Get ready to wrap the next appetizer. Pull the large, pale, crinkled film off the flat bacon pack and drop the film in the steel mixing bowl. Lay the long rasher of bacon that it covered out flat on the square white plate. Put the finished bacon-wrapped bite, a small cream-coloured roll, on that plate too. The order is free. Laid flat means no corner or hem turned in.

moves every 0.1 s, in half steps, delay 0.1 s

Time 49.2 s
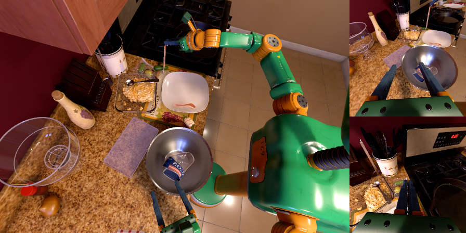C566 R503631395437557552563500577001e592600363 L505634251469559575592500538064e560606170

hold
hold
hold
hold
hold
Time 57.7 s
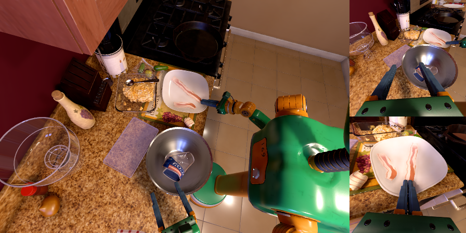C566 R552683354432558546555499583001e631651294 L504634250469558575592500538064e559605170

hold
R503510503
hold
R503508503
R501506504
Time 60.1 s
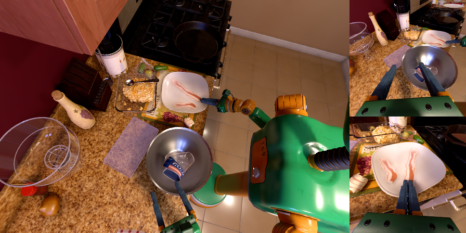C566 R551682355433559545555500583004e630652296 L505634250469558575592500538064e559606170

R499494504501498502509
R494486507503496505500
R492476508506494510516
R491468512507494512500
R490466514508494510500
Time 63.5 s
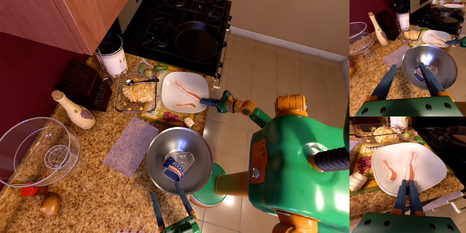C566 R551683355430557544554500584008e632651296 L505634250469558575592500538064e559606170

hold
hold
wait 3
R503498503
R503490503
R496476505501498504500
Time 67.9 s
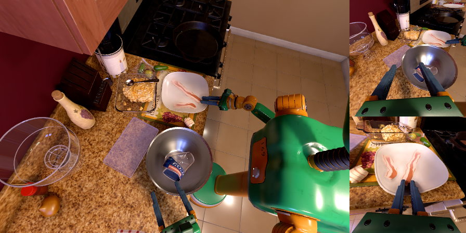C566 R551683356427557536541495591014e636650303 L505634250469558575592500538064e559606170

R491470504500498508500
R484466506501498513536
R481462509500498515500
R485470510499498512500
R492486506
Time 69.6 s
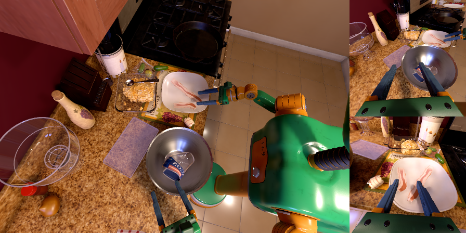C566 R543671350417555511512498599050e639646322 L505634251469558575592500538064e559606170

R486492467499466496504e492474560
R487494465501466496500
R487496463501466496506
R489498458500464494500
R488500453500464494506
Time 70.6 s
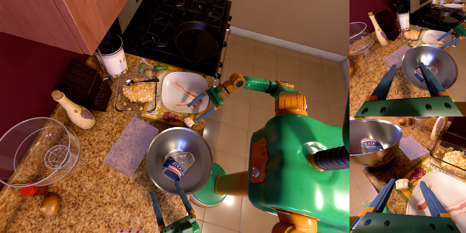C566 R536672328433563462450499587070e627638347 L505634251469559575592500538064e560606170

hold
R502500499500498500500
hold
hold
hold
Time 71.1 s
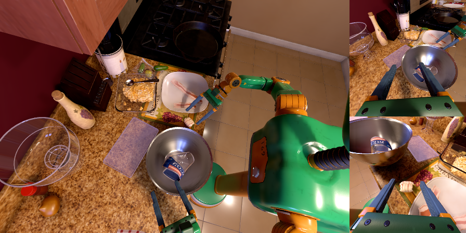C566 R536672324438565455442500581070e624637350 L505634251469558575592500538064e560605170

hold
R501498498
hold
R502500499
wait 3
R492526490503500497497
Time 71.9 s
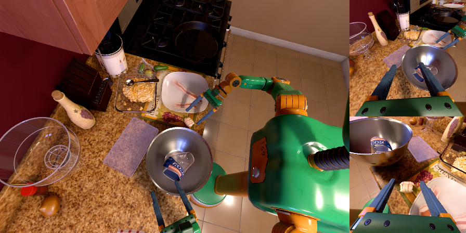C566 R536672324438564455442500581070e624637350 L505634251469558575592500538064e560606170

R482552483504500495500
R485552486
R494540492502500499497
R499532496
R499526496500502500497
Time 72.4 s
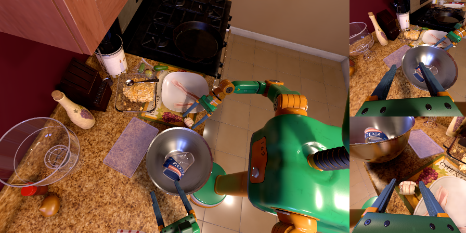C566 R533682321440567456441500581064e620641349 L504634251469559575592500538064e560606170

R501518498
hold
hold
R502498499501500498497
hold
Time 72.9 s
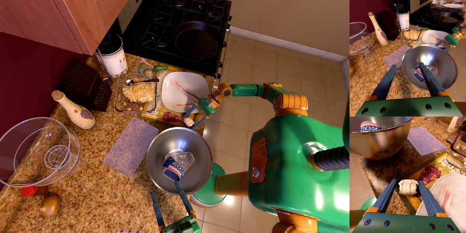C566 R532686321439567457442500582061e620643347 L505634250469558575592500538064e560606170

R502500501500500500497
hold
R502500501500500500497
hold
R502500499500500500497
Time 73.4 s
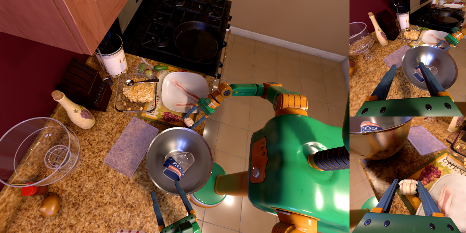C566 R532685321440567457442500582052e619642348 L505634250469558575592500538064e560606170

hold
R502500501500500500497
hold
R502500501499500502497
hold
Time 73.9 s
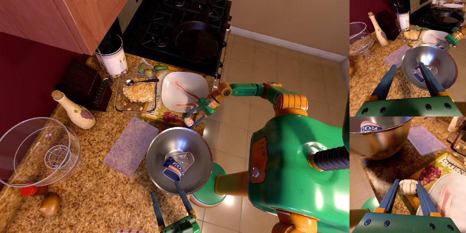C566 R532686321440567457442500581046e619642348 L505634250469558575592500538064e560606170

R502500499500500500497
hold
R502498501500500500497
hold
R502500499500500500497
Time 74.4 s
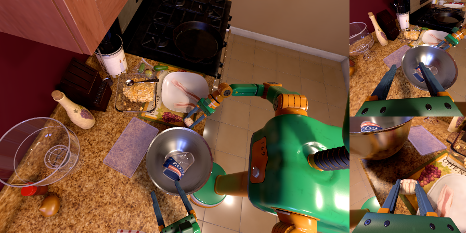C566 R532685321440567457442500581037e620642347 L505634250469558575592500538064e560606170

hold
R502500501500500500497
R502500501
R502500501502500501497
hold
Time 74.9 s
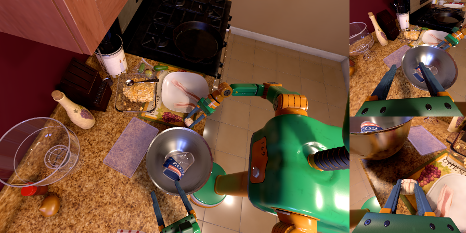C566 R532685321440567457442500581032e620642348 L505634250469558575592500538064e560605170

R502500501500500500497
hold
hold
R499470504500502500500
R497438512500506500500
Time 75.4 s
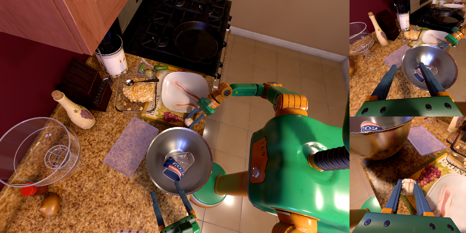C566 R532685321440567457442500581029e620642348 L505634250469558575592500538064e560606170

R493428527499510502500
R483438545499514502500
R474462574499520502500
R466484594499524502500
R461496603499526502500
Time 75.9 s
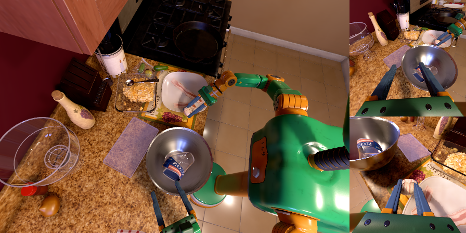C566 R529671331435567464451500587029e618637353 L505634250469558575592500538064e560606170

R461500603500524500500
R468512595500522500500
R473528582502520501500
R483546553502514501500
R493554527502506501497
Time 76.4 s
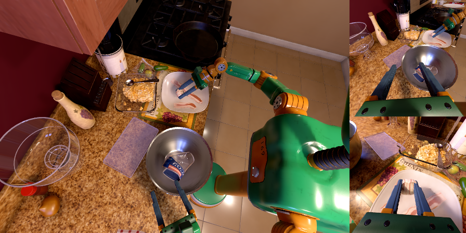C566 R519674356430567476469501595029e610636355 L505634251469559575592500538064e560605170

R500546508
R502532501
R504516499
hold
hold
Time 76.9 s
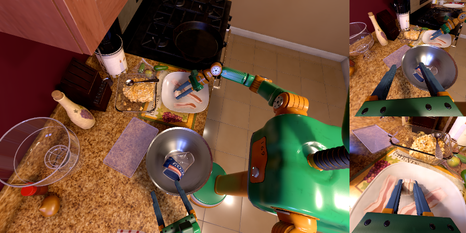C566 R518683360429567478471500596028e608640353 L505634251469559575592500538064e560605170

hold
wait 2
R500502500
R500504500500500500514
R502502499
hold
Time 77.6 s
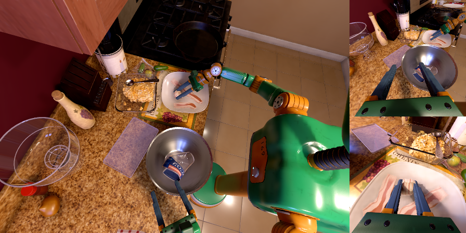C566 R518684360429567478471500596030e607640353 L505634251469558575592500538064e560605170

L502500499
R502500499500500500518
hold
hold
hold
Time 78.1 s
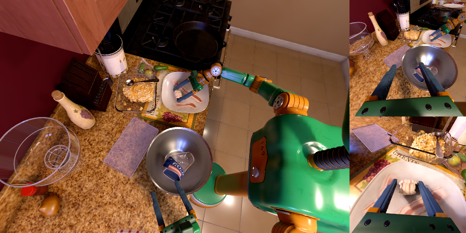C566 R518684360429567478471500596060e607640353 L505634251469559575592500538064e560605170

R502496501
R508476502
R513456504
R517446505e520482510
R521444506499502502504
R530436512501508504500
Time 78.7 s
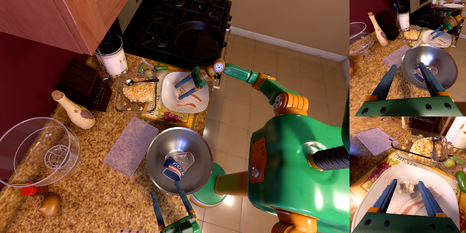C566 R520677361429567479471500596060e610637355 L505634251469558575592500538064e560606170

R538426519500514508504
R547420523497516510500
R551418524497518510503
R551418524497520510500
R546426523497518510500
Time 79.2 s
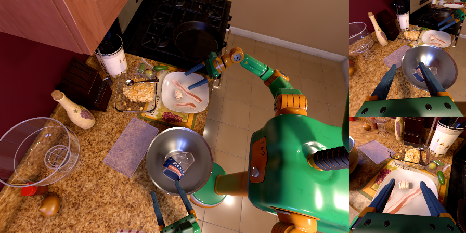C566 R530657366423562487483499599070e622633354 L505634251469558575592500538064e560606170

R529454514498510506500
R511484505
hold
hold
L472532505498502499484
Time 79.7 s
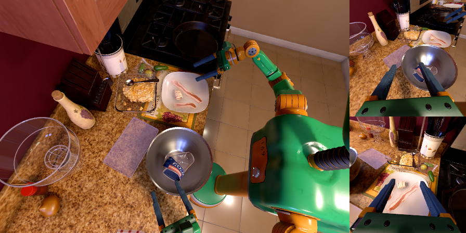C566 R537647369420559493492500600070e626634352 L505634251469559575592500538064e559606170

L443564511496506499467
L429580516497506497500
L427580515496506499483e435524540
L430578514494506500500
L432578512494504500485
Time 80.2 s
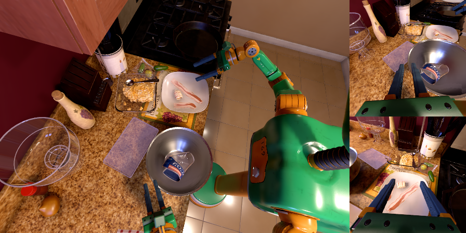C566 R536647369420559493492500600070e626633351 L491649254474561575594499533015e547611177

L439582517494504500500
L449584521496504501500
L468580524
L487574525498498501500
L498570529
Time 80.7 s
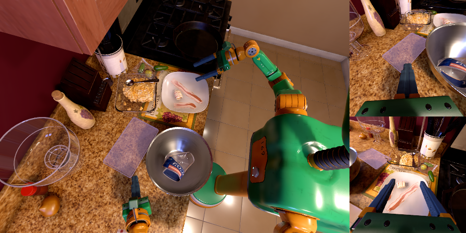C566 R536647369420559494492500600070e626634351 L477670260479563574596499528000e534621193

L505566528
L506558522
L502546515499496502500
L485528508500488500500
L468512502498480499500
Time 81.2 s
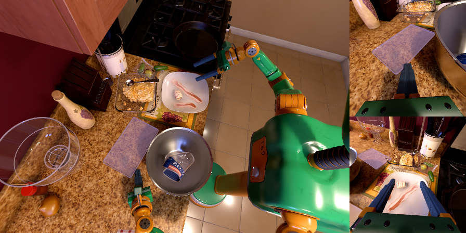C566 R537647370420559493492500600070e626634351 L477686267478564574596500529000e533629201

L457504499498474499500
L453502497500470500500
L451500497500470500500
L451500497500470500500
L451500497500470500500
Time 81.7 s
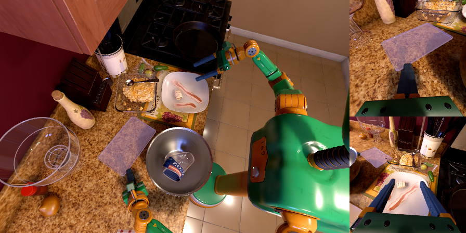C566 R537647370419559493492500600070e626634351 L466688267462564567587500549000e531630206

L451500497499468502500
L452500495499468502500
L455500496500472500500
L472498496500482500500
hold
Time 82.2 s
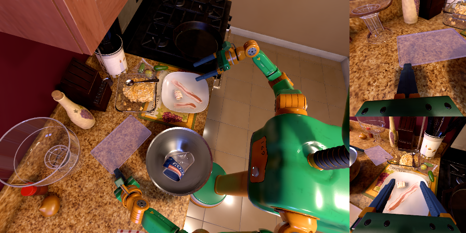C566 R537647370420559493492500600070e626634351 L453688267446564555571500570000e528629216

hold
hold
hold
L503500497
L505500495
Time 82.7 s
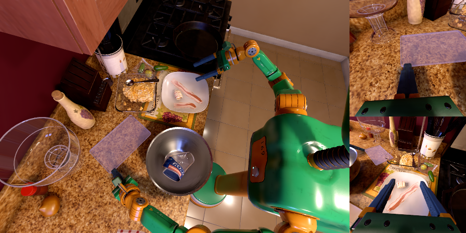C566 R537647369419559493492500600070e626634351 L452688267444564553569500573000e528628218

L505498495
hold
hold
hold
L511472491499500502514
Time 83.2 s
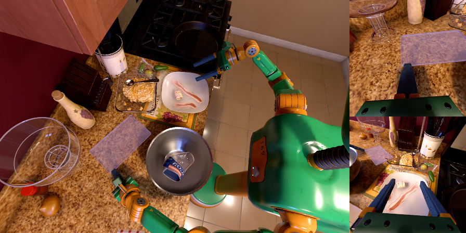C566 R537647370419559493492500600070e626634351 L452688267444564553569500573000e528628217

L522446481499500502518e488432439
L532432474
L535432470501498498518
L535438472501496498500e507424460
Re499498502 L531446477502494501500e517462455
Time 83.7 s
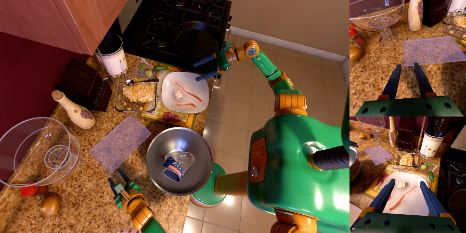C566 R537647369419559493492500600070e626634351 L457674261443564552568501573036e526611205

L528448483e522482452
L528440481502494501517e525480453
L534426476502494501500e530474452
L537414473501494502517e536466452
R502498499 L540408469501494502500
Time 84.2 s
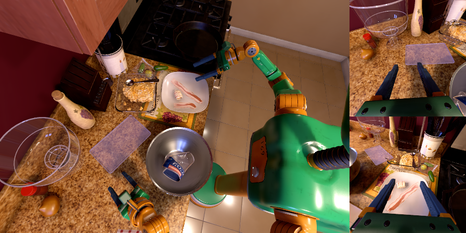C566 R536647369420559493491500600070e626633351 L464657255440563549563500577064e532603192

L534426476502494501500
L518462486
hold
L500500500
hold
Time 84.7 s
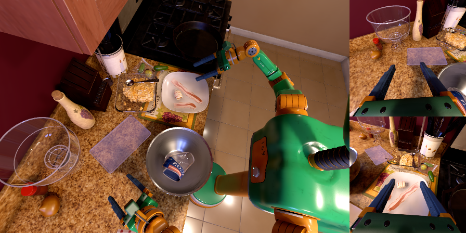C566 R537647370419559493492500600070e626633352 L469645251438562548561500580070e539598184

L502498499
hold
hold
hold
hold
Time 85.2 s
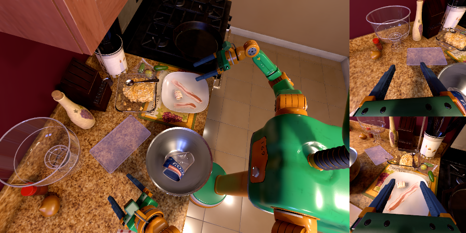C566 R537647369419559493492500600070e626633351 L469645251438562548561500579070e539598184

hold
hold
hold
hold
hold
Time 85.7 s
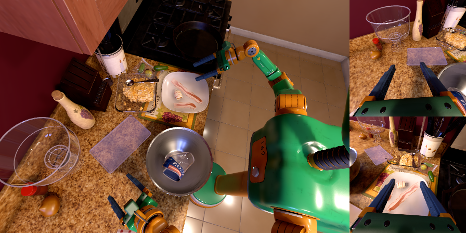C566 R536647370420559493492500600070e626633351 L469645252438562548561500579070e539598184

hold
hold
hold
hold
hold
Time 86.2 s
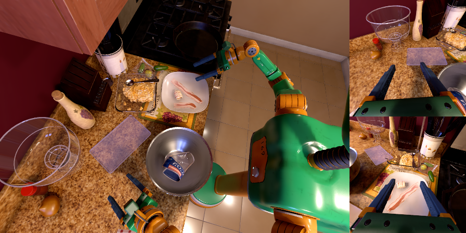C566 R537647370420559493492500600070e626633351 L469645252438562548561500579070e539598184

done
